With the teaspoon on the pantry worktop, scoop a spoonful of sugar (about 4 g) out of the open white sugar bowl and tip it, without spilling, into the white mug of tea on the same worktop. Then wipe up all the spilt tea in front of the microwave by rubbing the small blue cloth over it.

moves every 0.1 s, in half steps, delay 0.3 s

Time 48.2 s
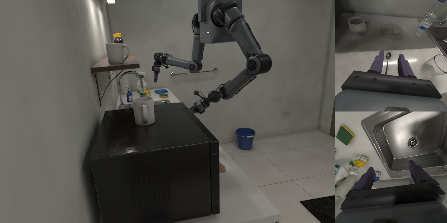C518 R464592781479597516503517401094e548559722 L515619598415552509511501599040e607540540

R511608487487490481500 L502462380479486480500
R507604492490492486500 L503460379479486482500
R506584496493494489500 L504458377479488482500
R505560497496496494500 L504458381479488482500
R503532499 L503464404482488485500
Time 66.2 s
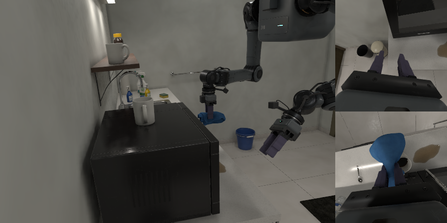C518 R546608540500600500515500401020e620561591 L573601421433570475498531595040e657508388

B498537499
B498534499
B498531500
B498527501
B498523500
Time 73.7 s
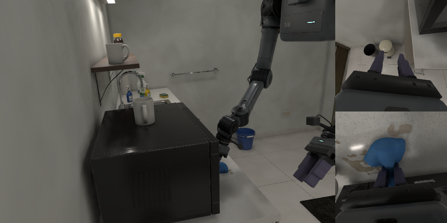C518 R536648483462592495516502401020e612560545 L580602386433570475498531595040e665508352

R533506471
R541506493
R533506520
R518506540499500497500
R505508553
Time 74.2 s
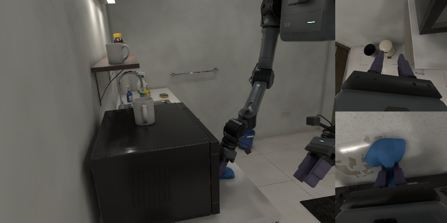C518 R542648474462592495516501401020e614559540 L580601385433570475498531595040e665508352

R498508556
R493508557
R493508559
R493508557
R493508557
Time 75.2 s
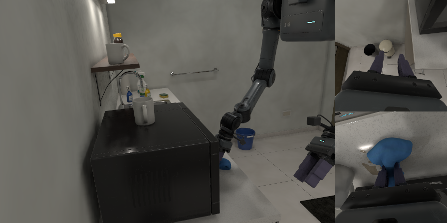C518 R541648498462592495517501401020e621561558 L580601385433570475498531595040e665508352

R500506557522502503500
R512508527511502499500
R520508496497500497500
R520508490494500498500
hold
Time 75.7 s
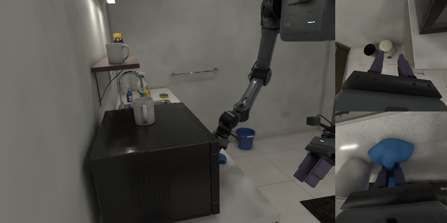C518 R540648509460591507516514402020e619560563 L580601385433570475498531595040e665508352

hold
hold
hold
R510506489497500497500
R515508469487498494500
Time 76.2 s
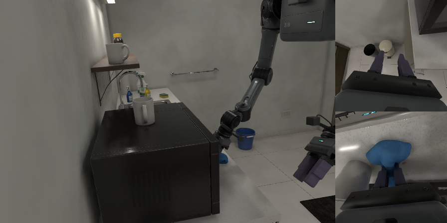C518 R542648508460592504516512402020e621560563 L580601386433570475498531595040e665508352

R519508451484498492500
R517506444487500496500
R515506444491500497500
R512506445
R512506447
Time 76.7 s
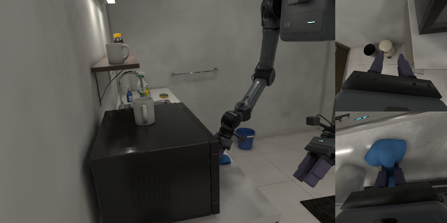C518 R544648500463593497516503401020e623561559 L580602386433570475498531595040e665508352

R512506445
R512504445
R512506447
R510506446
R508504446
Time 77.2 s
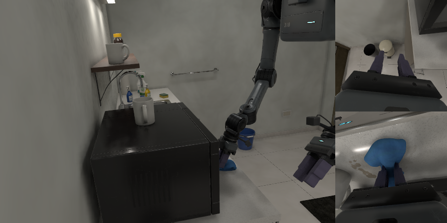C518 R547648486464593495516502401020e621561551 L580602386433570475498531595040e665508352

R500504451
R483504463
R471504486496500501500
R470504513
R476504538
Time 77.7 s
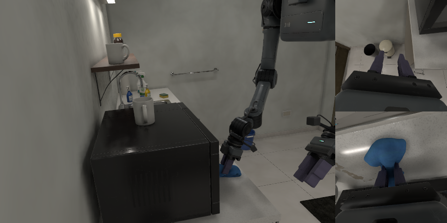C518 R546648475464593496516502401020e617560541 L580602386433570475498531595040e665508352

R483506551
R490506556
R492506556
R493508557
R492508556
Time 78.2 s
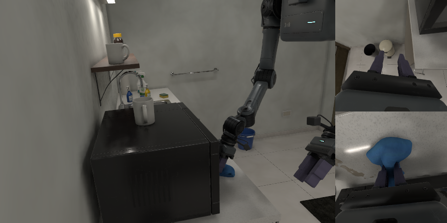C518 R541648483464593493517499401020e617560546 L580601385433570475498531595040e665508352

R493506557503500499500
R493508559504500499500
R493508559508500501500
R493508559514500503500
R492506561518500502500
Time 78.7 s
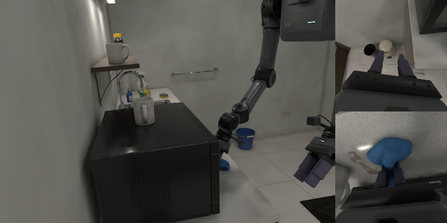C518 R539648496464593494517500401020e620561554 L580601385433570475498531595040e665508352

R490506562523502501500
R485508545518502502500
R476506515508500501500
R479506487496500499500
R489506463485500499500
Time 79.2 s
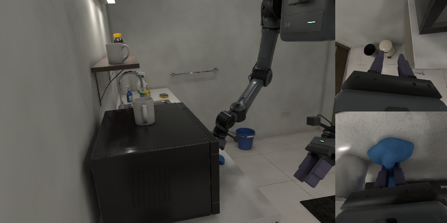C518 R535648509462592507517514402020e617560560 L580601385433570475498531595040e665508352

R501506448481500500500
R508504444484500499500
R512506445488500498500
R512506445492500497500
R512506445
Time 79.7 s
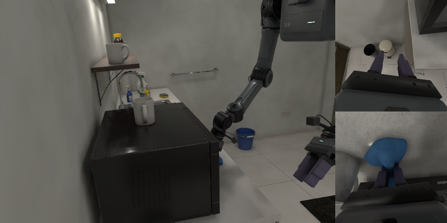C518 R533648500463593497516504401020e617560554 L580602386433570475498531595040e665508352

R512506445
R512504447
R512506447
R512506447
R513504448
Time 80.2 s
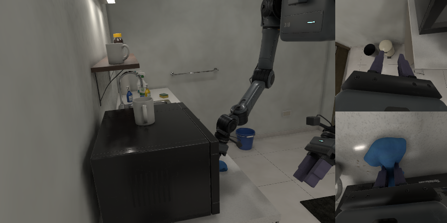C518 R536648487463593495516501401020e615560546 L580602386433570475498531595040e665508352

R520504452
R529506463
R535506484
R540506507
R533506528
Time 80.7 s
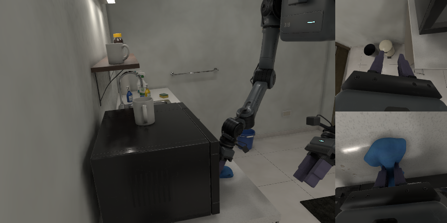C518 R540648475463593495516501401020e614559538 L580601385433570475498531595040e665508352

R517508544
R504508552
R495508558
R493508557
R493508557
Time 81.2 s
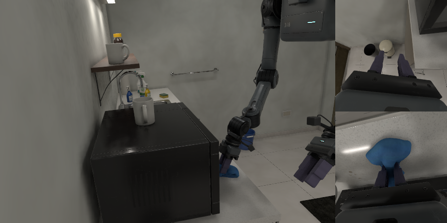C518 R545648481463593494517500401020e620561545 L580601385433570475498531595040e665508352

R493508557
R493508559
R493508559504500499500
R493508559508500501500
R492508561512502502500
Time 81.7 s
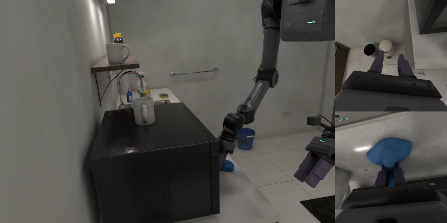C518 R543648494464593494517500401020e624561554 L580601385433570475498531595040e665508352

R493506563518502502500
R493506559523500501500
R495508547518500502500
R497506533514500503500
R499506521
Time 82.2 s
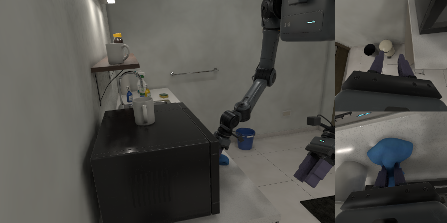C518 R541648508462592504517511402020e622560560 L580601385433570475498531595040e665508352

hold
hold
hold
R508488509501502496500
R517464506498502493500
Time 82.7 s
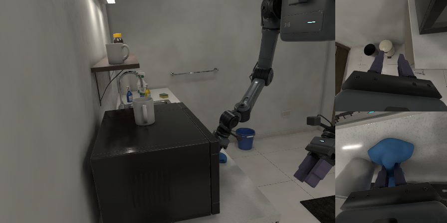C518 R540648511461592508517516403020e621560562 L580601385433570475498531595040e665508352

R528440497493500489500
R535422491490502486500
R538412500490502486500
R535412514490502486500
R535422539492502485500
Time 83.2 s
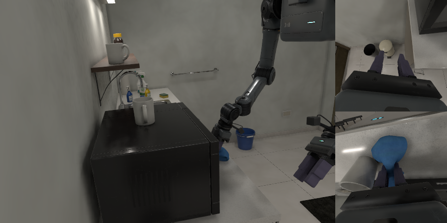C518 R546636510468595504516510402020e627560566 L580601385433570475498531595040e665508352

R533432558494502485500
R526444574498502489500
R518454584501500492500
R514458591501500492500
R515462587501500492500
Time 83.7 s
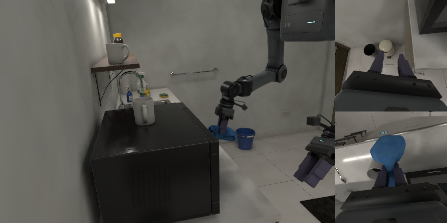C518 R555615522480598498516501401020e645558567 L580601385433570475498531595040e665508352

R512472572502500494500
R507482553501500496500
R503490528501502496500
hold
hold
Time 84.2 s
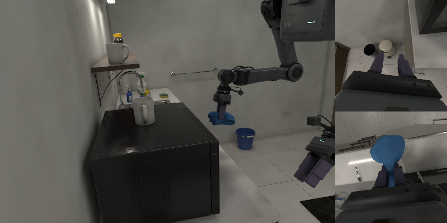C518 R559606544486599499516501401020e656556556 L580601386433570475498531595040e665508352

hold
hold
hold
hold
hold
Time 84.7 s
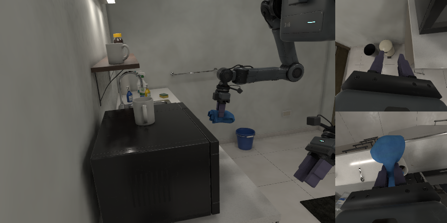C518 R559606544487599500516502401020e656556556 L580601385433570475498531595040e665508352

hold
R500500500
R498504493499500502500
R496510475498502506500
R491518451497504509500
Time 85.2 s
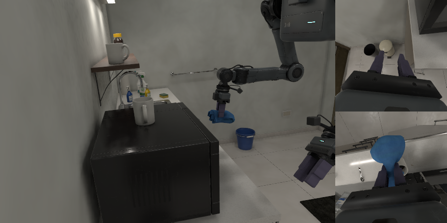C518 R559606544487599500516502401020e656556556 L580601385433570475498531595040e665508352

R487524426497506514500
R484530410496506518500
R484534404495508520500
R485538402495510520500
R480546415499510521500
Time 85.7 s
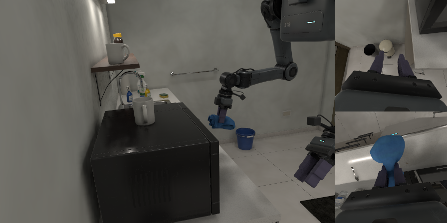C518 R556612529476597499512502401020e649556570 L580602386433570475498531595040e665508352

R477556431504512520500
R471568454509516522500
R466574476512518521500
R465576492513516519500
R467572497510514514500
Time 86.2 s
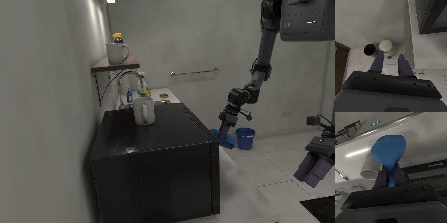C518 R549629508456589507498507400020e621557576 L580601385433570475498531595040e665508352

R477560501508508509500
R485546501503504505500
R491534503
R495522503
R497510501
